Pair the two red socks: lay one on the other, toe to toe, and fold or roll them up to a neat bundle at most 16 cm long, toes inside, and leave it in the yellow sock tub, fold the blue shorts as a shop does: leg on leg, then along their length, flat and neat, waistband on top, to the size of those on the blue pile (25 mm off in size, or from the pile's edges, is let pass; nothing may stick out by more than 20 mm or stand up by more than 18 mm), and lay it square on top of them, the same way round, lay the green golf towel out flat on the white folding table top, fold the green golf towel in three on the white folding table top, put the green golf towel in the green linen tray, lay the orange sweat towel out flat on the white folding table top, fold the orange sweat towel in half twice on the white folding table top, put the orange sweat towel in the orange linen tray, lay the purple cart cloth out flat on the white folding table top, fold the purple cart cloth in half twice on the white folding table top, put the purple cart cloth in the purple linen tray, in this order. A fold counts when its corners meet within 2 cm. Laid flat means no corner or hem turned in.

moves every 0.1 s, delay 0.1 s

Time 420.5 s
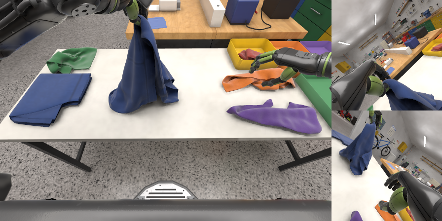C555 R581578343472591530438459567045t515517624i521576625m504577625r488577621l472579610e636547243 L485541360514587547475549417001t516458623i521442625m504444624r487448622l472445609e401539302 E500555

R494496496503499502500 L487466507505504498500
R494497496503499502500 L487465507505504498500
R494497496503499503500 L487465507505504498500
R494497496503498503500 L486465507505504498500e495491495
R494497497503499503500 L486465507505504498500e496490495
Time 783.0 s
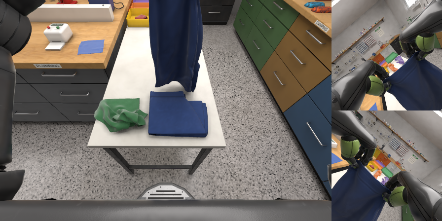C555 R524530399491593537478462590000t516542622i521558625m504556625r487553622l472555609e583510302 L492529399508593536479537410000t516458623i521442625m504444625r488448622l472446609e431522310 E500555

R501499498 L501499498
R503500499499501499500 L503499497499499500500
R505501499498501499500 L505500496498499500500
R507502499497501500500 L507501495498499501500
R508503500497501500500e498501501 L507502494497499501500
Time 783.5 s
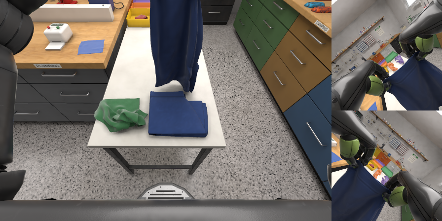C555 R525531400492593535479464591000t516542622i521558625m504556625r487553622l472555609e583511302 L494529398508593535480536409000t516458623i521442625m504444625r488448622l472446609e432522310 E500555

R508503500497501499500 L507501494497499500500
R508503499497501499500 L508501494497498500500
R508504499497501499500 L508501494497498501500
R507503500497501499500 L506501495498499501500
R506502500 L505501496498499500500
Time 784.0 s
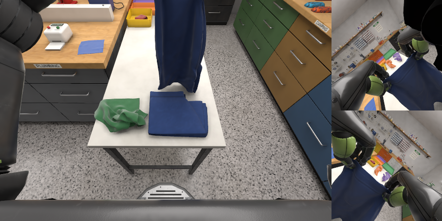C555 R530534400494595530480470593000t516542622i521558625m504556625r487553622l472555609e583511303 L498531396506595530482530406000t516458623i521442625m504444625r488448622l472446609e437520311 E500555

R504501499499501500500 L503500497
R503500499499501500500 L501499497499500500500
L500498497
hold
hold
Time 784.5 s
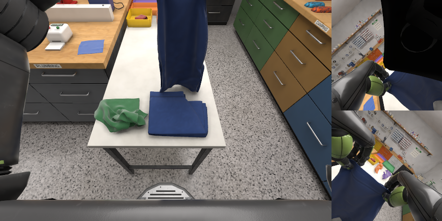C555 R532535401495596527481473594000t516542622i521558625m504556625r487553622l472555609e583512303 L500532395505596527483528405000t516458623i521442625m504444625r488448622l472446609e439520311 E500555

hold
hold
hold
hold
hold
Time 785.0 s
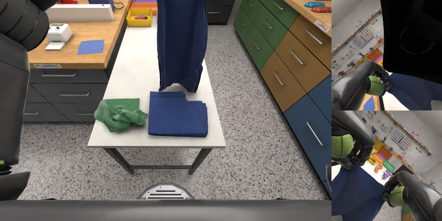C555 R532535401495596527481473594000t516542622i521558625m504556625r487553622l472555609e583512303 L500532395505596527483528406000t516458623i521442625m504444625r488448622l472446609e440520311 E500555

hold
hold
hold
hold
hold
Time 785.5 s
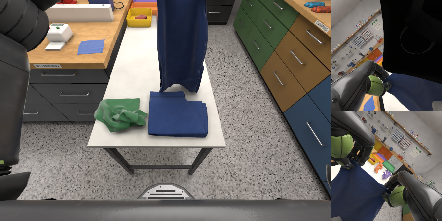C555 R532535401495596527481473594000t516542622i521558625m504556625r487553622l472555609e583512303 L500532395505596527483528406000t516458623i521442625m504444625r488448622l472446609e440520311 E500555

hold
hold
hold
hold
hold
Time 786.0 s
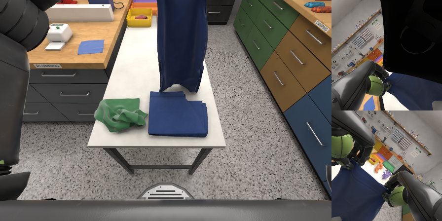C555 R532535401495596527481473594000t516542622i521558625m504556625r487553622l472555609e583512303 L500532395505596527483528406000t516458623i521442625m504444625r488448622l472446609e440520311 E500555

hold
hold
hold
hold
R501498502501500500500 L500499502501500500500
R503498506503500500500 L501499507503500500500
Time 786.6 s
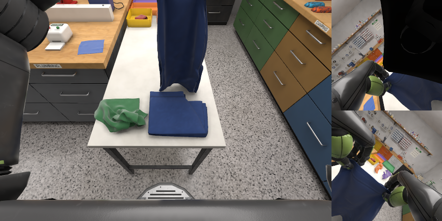C555 R532535401495596527481472594000t516542622i521558625m504556625r487553622l472555609e582512303 L500532395505596527483528406000t516458623i521442625m504444625r488448622l472446609e440520311 E500555

R504499511504500501500 L502499512504500499500e509500501
R504499514504500501500 L501498515504500499500
R503499514505500501500 L501498515505500499500
R502499512505500500500 L500499513505500499500
R501498509504500500500 L499499509
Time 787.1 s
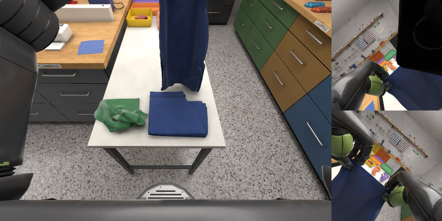C555 R533535407493594533481466592000t516542622i521558625m504556625r487553622l472555609e581515305 L502532403506594533483534407000t516457623i521442625m504444625r488448622l472446609e444521311 E500555

R500498505 L499499506503500499500
R499502501 L497502503
R497507499501499500500 L496507500
R495512498 L494512499500501500500
R494514497501499500500 L492514499
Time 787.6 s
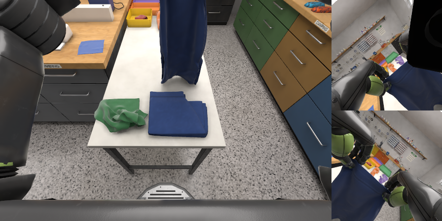C555 R533537411493593536481463591000t516542622i521558625m504556625r487553622l472555609e580517306 L502534407507593537483538409000t516457623i521442625m504444625r488448622l472446609e445523312 E500555

R492511496500499500500 L490512498500501500500
R489508494499499500500 L488509496
R486506492e494499501 L486507494499501500500
R485506490499499500500 L484507492
R485504489499499500500 L484506492499501500500
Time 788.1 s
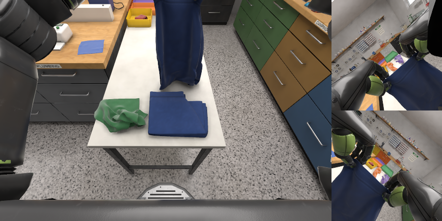C555 R528544409492593536479463591000t516542622i521558625m504556625r487553622l472555609e580517306 L496541406507593536481536409000t516457623i521442625m504444625r488448622l472446609e435527312 E500555

R487503489 L486505492498501500500
R491502489498500499500 L491504491
R495502488498499499500 L495504490498500501500
R496502486498499500500 L496503489498501501500
R498501485497499500500 L497502487498501500500e493498498
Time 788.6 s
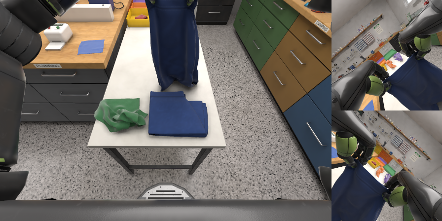C555 R523546404493594533478466591000t516542622i521558625m504556625r487553622l472555609e581516306 L491544402507594533480534408000t516457623i521442625m504444625r488448622l472446609e430529312 E500555

R498500484 L497502485497501500500
R497500483498499499500 L497501484497501501500
R498500483497499499500e503495497 L498501484497501501500
R498500483497498499500e504495497 L498501484497501501500
R499500483497498499500e504497497 L498501484497501501500
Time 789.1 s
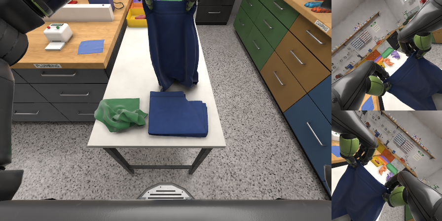C555 R521547396493596529476471592000t516542622i521558625m504556625r487553622l472555609e584514304 L490545395507596529478529407000t516457623i521442625m504444625r488448622l472446609e424528310 E500555

R499500483497499500500 L499501484497501500500
R500500483497499500500 L499501483497502500500
R499499483497499499500 L499499484
R499499483497499499500 L499500484498501501500
R499498484 L499500484497501501500
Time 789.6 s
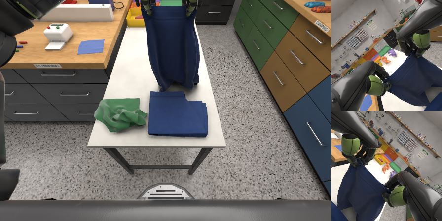C555 R521548388494597523473476593000t516542622i521558625m504556625r487553622l472555609e587512301 L489546387507597524475525406000t516458623i521442625m504444625r488448622l472446609e420528308 E500555

R499499484498499500500 L499499485497501501500
R499499484497499499500 L500499485497501501500
R499499484497499499500 L500499484
R499498483498499499500 L499499484498501500500
R499498483498499499500e504495496 L499499484497501500500
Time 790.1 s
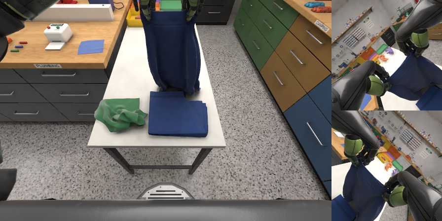C555 R521548379495598519472480594000t516542622i521558625m504556625r487553622l472555609e591511299 L489547379505598519473520406000t516458623i521442625m504444625r488448622l472446609e417527307 E500555

R500499484498499500500e503495496 L499499484497501501500
R500500484497499500500 L500499484498501501500
R500500483497499499500 L500500484498501501500
R500498483498499499500 L499499484498501501500
R499499484498499499500 L499500484497501501500
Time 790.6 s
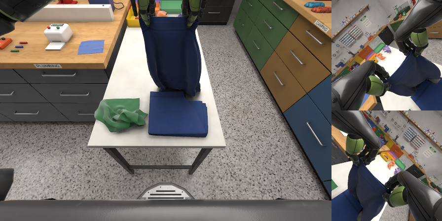C555 R520549371496599515470485594000t516542622i521558625m504556625r487553622l472555609e593509296 L489548371504599515471516405000t516458623i521442625m504444625r488448622l472446609e414527306 E500555

R499500484498499499500 L499501484498502500500e496498497
R499500484498499500500 L500501484498502500500
R499499484498499500500 L500500484498501501500
R500499484498498499500 L500500484498501501500
R500501484 L500501484498501500500
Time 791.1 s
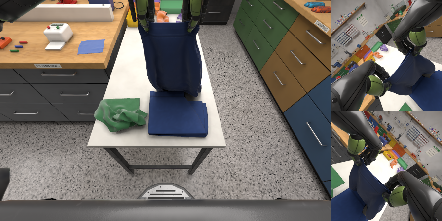C555 R520549363496599511468488594000t516542622i521558625m504556625r487553622l472555609e596508294 L488548362504599511469512406000t516458623i521442625m504444625r488448622l472446609e411526304 E500555

R500501484498499500500e504497496 L500501484498501500500
R500501484498498500500 L499501484498502501500
R499500484498498499500 L499501484
R499500486 L500501486499501500500
R500500488 L500501488499501500500
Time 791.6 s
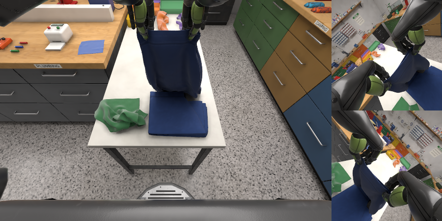C555 R520551355497600508464492593000t516542622i521558625m504556625r487553622l472555609e598507292 L488550354503600508466508406000t516458623i521442625m504444625r488448622l472446609e409526303 E500555

R501500491499499500500 L500501490499501501500
R501500493 L500500493
hold
hold
hold
